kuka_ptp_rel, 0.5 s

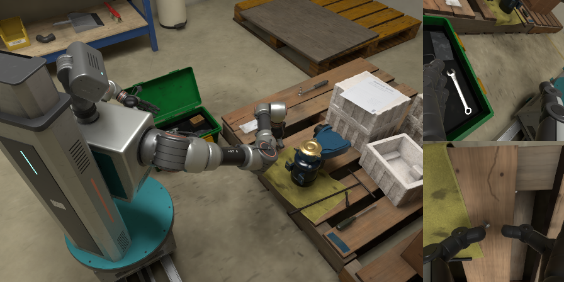R joints 46 42 -51 68 59 -84 -36, 636 -483 177, 0 0 -100, 61 79 0, 19, tips 0 -19 129, 23 100 131, 0 18 131, -23 101 131. L joints 14 15 -9 120 78 -97 73, 487 98 338, -3 -86 -51, -87 -23 43, 126, tips 0 76 145, 23 -74 147, 0 -74 147, -23 -74 147. Torso joints 134. Base. Camera -503 -642 1399, 63 27 -72, 35 -93 -4

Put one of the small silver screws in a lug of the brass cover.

R: PTP_REL {A1 -2.36, A2 -2.60, A3 7.42, A4 -1.65, A5 -4.89, A6 -2.82, A7 51.61}
R: GRIP(18.9)
L: PTP_REL {A1 0.03, A2 0.00, A3 0.01, A4 0.03, A5 0.03, A6 -0.02, A7 0.05}
